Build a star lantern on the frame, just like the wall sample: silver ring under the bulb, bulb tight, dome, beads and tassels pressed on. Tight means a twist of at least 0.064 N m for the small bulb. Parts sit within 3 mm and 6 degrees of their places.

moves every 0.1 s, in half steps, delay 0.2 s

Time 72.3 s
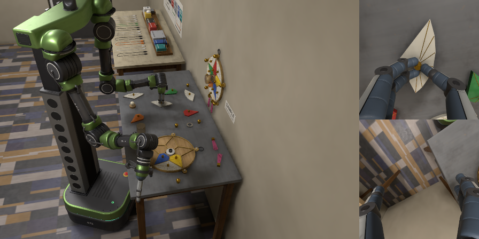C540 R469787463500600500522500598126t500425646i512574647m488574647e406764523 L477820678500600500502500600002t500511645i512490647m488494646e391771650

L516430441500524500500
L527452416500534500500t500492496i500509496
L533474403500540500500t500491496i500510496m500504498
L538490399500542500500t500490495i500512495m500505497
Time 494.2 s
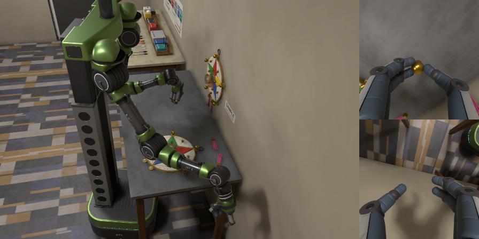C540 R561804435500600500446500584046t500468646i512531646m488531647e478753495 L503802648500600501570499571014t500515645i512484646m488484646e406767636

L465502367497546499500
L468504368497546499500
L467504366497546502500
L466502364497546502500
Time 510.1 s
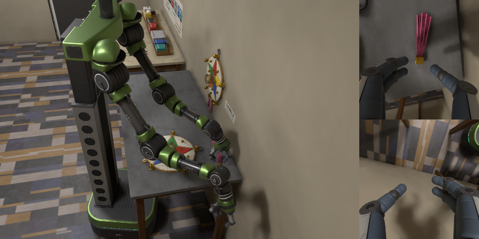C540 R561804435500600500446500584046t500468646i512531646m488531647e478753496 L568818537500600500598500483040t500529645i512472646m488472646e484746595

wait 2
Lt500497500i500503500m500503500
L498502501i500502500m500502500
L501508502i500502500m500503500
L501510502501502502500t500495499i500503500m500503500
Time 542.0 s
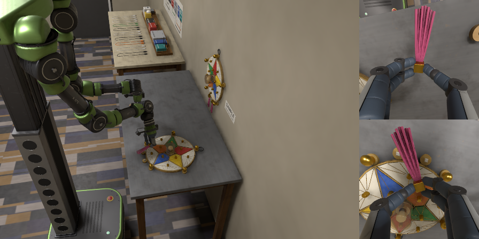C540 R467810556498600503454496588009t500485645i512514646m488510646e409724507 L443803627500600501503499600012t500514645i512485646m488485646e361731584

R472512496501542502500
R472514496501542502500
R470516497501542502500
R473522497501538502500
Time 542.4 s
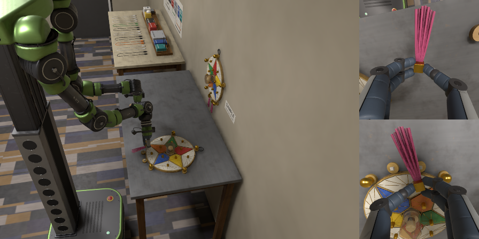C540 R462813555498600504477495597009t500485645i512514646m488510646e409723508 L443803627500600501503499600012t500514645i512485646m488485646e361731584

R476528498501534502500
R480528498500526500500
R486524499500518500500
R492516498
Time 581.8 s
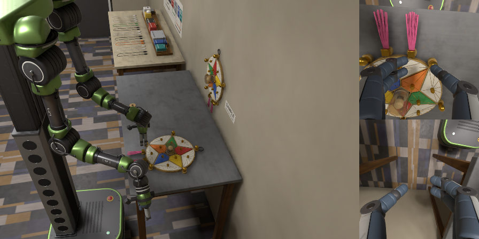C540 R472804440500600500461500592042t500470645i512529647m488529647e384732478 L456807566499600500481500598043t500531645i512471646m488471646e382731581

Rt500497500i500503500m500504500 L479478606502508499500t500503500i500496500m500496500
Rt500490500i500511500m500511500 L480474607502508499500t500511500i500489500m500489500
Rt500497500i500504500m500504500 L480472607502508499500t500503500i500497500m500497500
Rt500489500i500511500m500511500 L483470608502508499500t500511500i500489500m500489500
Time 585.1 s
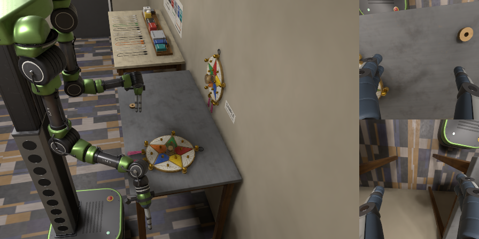C540 R472804440500600500461500592126t500425645i512574647m488574647e384732478 L444792631500600501496499600126t500575646i512426646m488426646e363731585

done
